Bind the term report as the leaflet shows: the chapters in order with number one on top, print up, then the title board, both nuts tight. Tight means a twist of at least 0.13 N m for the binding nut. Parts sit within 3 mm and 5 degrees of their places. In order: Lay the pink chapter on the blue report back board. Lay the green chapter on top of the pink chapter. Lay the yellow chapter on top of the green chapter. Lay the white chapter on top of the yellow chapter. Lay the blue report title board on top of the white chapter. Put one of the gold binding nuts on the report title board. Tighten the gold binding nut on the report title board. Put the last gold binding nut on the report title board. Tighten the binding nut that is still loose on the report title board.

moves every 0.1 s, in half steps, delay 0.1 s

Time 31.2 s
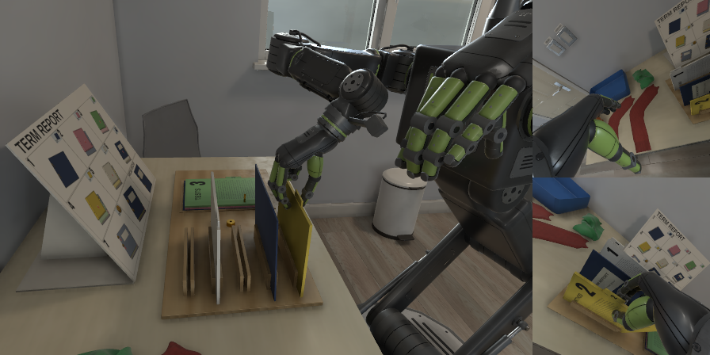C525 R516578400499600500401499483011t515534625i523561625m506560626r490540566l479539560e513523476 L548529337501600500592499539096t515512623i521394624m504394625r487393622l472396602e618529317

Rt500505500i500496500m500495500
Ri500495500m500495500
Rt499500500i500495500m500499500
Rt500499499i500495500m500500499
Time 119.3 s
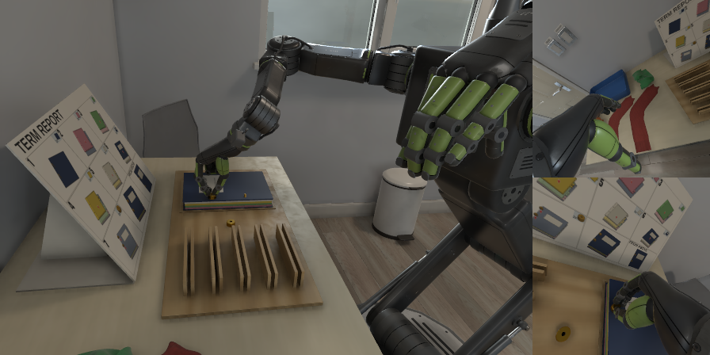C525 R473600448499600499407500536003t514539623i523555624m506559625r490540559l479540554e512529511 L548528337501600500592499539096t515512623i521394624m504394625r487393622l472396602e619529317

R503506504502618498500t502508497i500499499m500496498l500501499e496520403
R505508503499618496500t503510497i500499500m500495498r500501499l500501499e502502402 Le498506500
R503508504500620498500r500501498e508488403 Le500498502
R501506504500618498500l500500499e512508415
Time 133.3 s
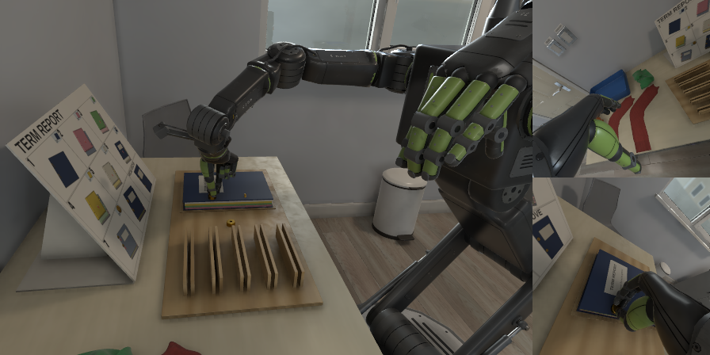C525 R473600448500600501516499599001t510539622i523554623m506557624r490543556l478541551e512529481 L548528337501600500592499539096t515512623i521394624m504394625r487393622l472396602e619529317

R502506502498548500500
R500506502498530498500
R500506502
R500506502498502500500
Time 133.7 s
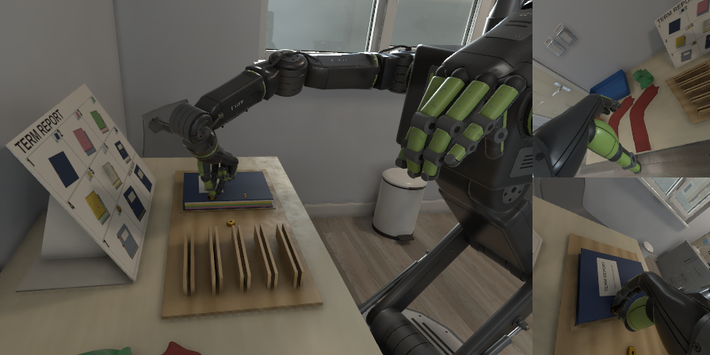C525 R473600448500600501542499591000t508540622i523554623m506556624r490543556l478541551e513533476 L548529337501600500592499539096t515512623i521394624m504394625r487393622l472396602e619529317

hold
R500506502498502500500
R500506502500510500500
R500506502500520500500
R500506502498524500500
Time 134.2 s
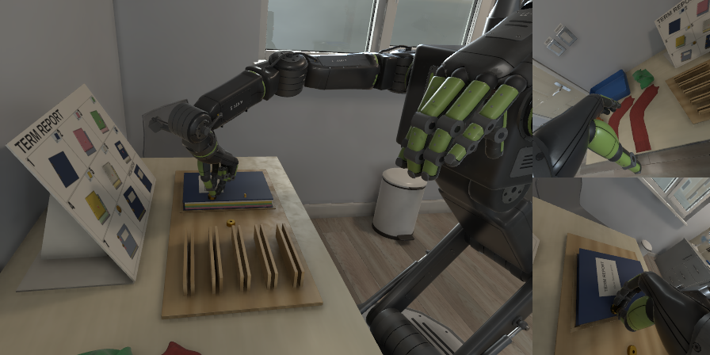C525 R473600448500600501546499589000t508540622i523554623m506556624r490543556l478541551e513534476 L548528337501600500592499539096t515512623i521394624m504394625r487393622l472396602e619529317

R498506502498524500500
R498506502498516500500
hold
hold
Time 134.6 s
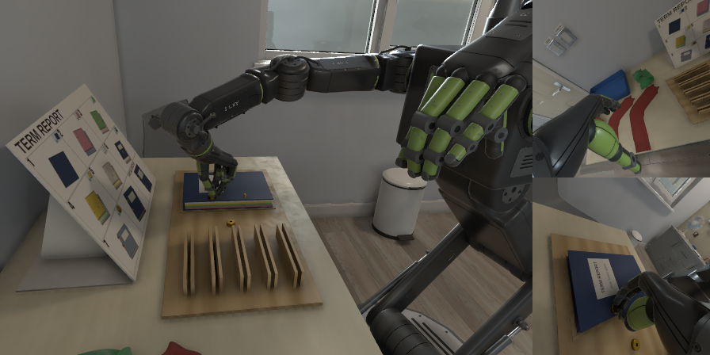C525 R473600448500600501559499581000t507540621i523554623m506556624r490543556l478541551e514536473 L548528337501600500592499539096t515512623i521394624m504394625r487393622l472396602e619529317

Rt510514495m500493496
Rt509507498i499500500m500498498r500499501l500500501
Rt508495501i500508502m500506500r500498506l501497503
Rt507486503i501514503m500512502r500499506l500499504
Rt507485503i501515503m500512502r500499504l500499504
Rt505483503i501511501r500500502
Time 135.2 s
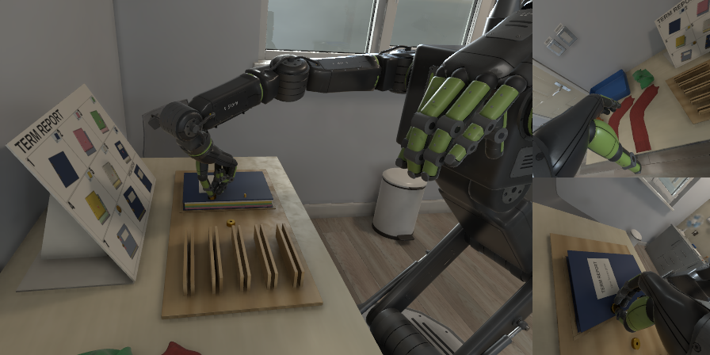C525 R473600448500600500559500581008t512538622i523560624m506561624r490541561l479539554e514536473 L548529337501600500592499539096t515512623i521394624m504394625r487393622l472396602e619529317

Rt505483503i500503500r500500502
R500500502t502494501r500500502l501500502
Rt499501500i500499500r500500502
Rt498504500i500499500
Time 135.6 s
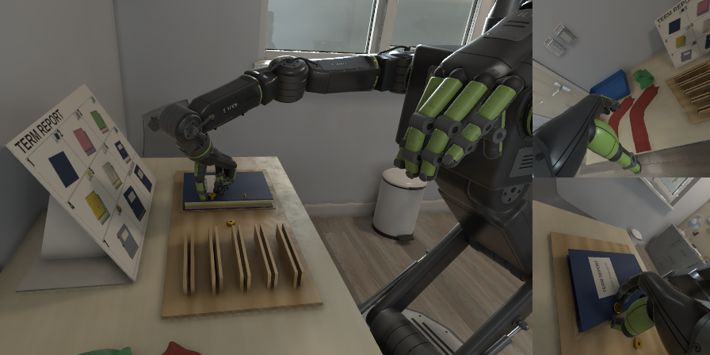C525 R473602448500600500559500581033t517521625i524569626m506569625r490541564l478539557e514536473 L547529337501600500592499539096t515512623i521394624m504394625r487393622l472396602e619529317

Rr500499501l500500502
Rr500499501
hold
R501498504500496500500
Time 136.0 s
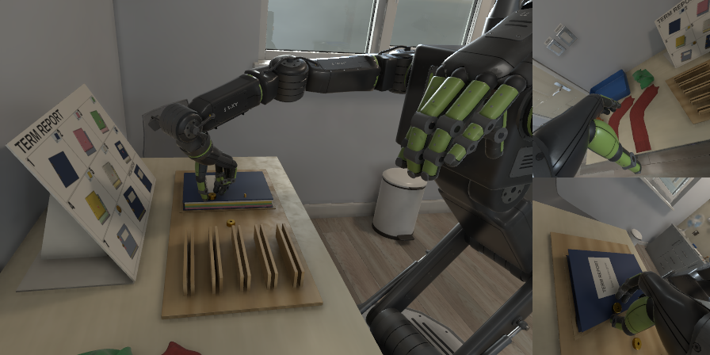C525 R473601448500600500559500581029t515525625i524568625m506569625r490540566l478539560e514536473 L548528337501600500592499539096t515512623i521394624m504394625r487393622l472396602e619529317

R503496504500474500500
R502494502500448500500
R502496502500426500500e491464532 Le498502500
R500498502500410500500
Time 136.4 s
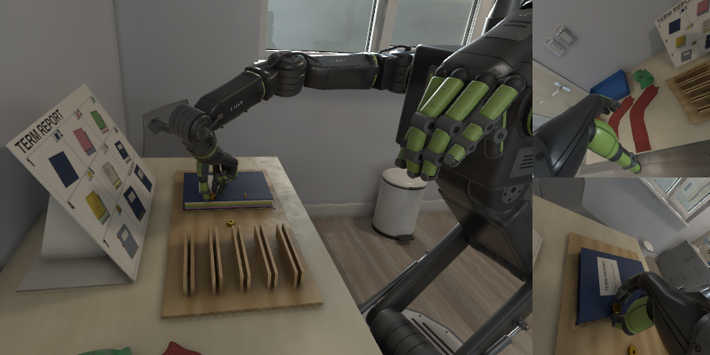C525 R473601448500600500536500593029t515525625i524568625m506569625r490540566l478539560e513533476 L548529337501600500592499539096t515512623i521394624m504394625r487393622l472396602e619529317

R500498502500404500500
R502498502500404500500
R502498502500404502500
R502498502500406502500
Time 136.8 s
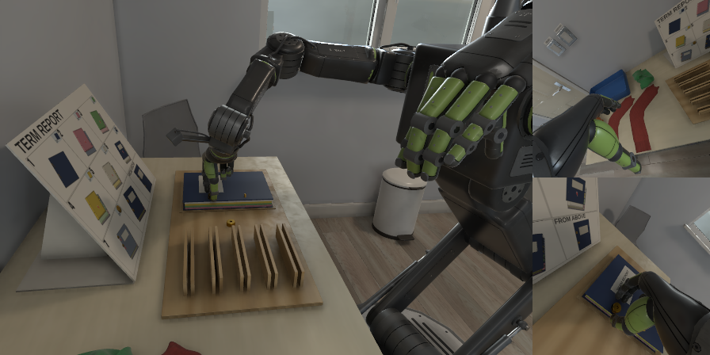C525 R473601448500600500465500594029t515525625i524568625m506569625r490540566l478539560e511525487 L548529337501600500592499539096t515512623i521394624m504394625r487393622l472396602e619529317

R502498502500406500500
R502498502500406500500
R502500502500418500500
R502500502500436500500t500506500i500495500m500495500
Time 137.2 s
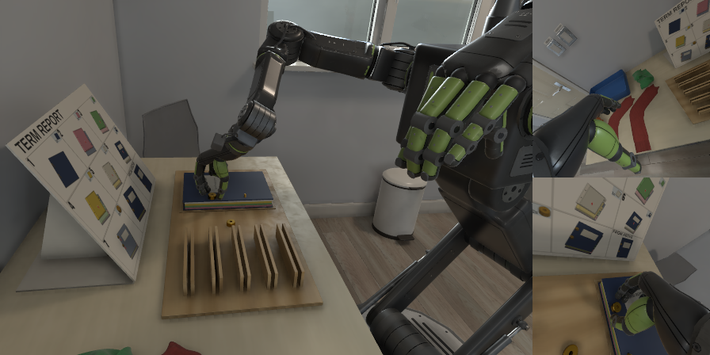C525 R473601448500600500412500548029t515525625i524568625m506569625r490540566l478539560e511519501 L548528337501600500592499539096t515512623i521394624m504394625r487393622l472396602e619529317

R502500502500466500500
R502500502500488500500t500506500i500494500m500495500
Rt500506500i500494500m500495500
R500498502t500505500i500494500m500495500
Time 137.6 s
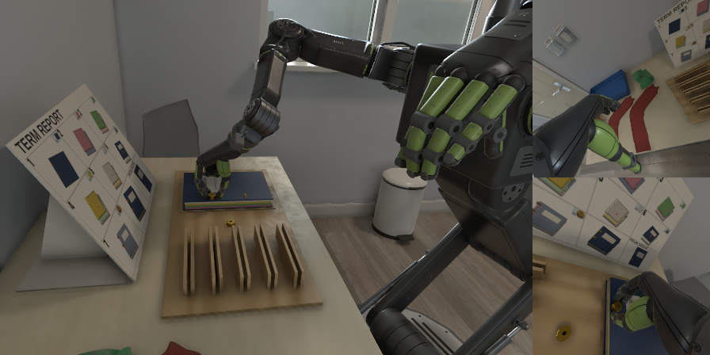C525 R473601448500600500404500527017t515531625i524563626m506563625r490540566l478539560e512518508 L548528337501600500592499539096t515512623i521394624m504394625r487393622l472396602e619529317

Rt500506500i500499500m500495500
Rt500506498i499496499m500498499
Rt501516495i498491497m500494497r500500498l501500498
R500498502500504500500t502524490i498486495m500490494r500500497
R500498502500522500500t502519493i498489496m500492496l501500497
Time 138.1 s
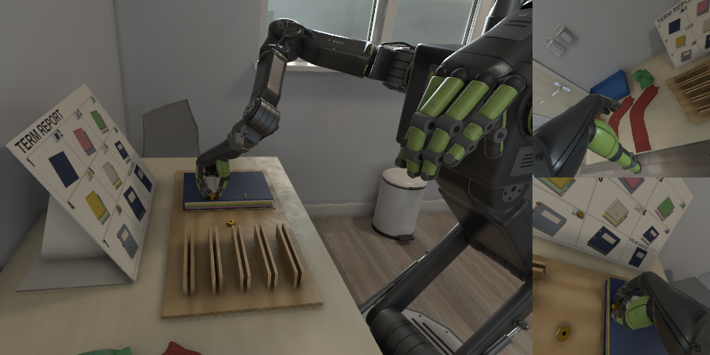C525 R473601448500600500404500528012t515534625i524561626m506560625r490540565l479539559e512518508 L548528337501600500592499539096t515512623i521394624m504394625r487393622l472396602e619529317

R500498502500542500500r500500497e496504462
R500500502500550500500t502519493i498489496r500500497l501500498
R500502502500550500500m499492496r500500497l500500498
R502506502500552500500t502512495i499494498m499493497r500500497l500500498
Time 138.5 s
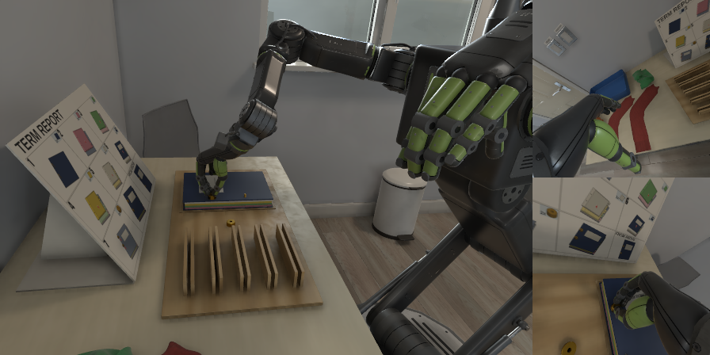C525 R473600448500600500416500555002t514540623i523556624m506559625r490540561l479539556e512518502 L548528337501600500592499539096t515512623i521394624m504394625r487393622l472396602e618530317

R503506504500548500500t503513495l500500498
R503506506500530498500t505514494m500492496r500501498l500501498
Rt506515494i498494498m500491496
Rt506516493i498494497l500501499
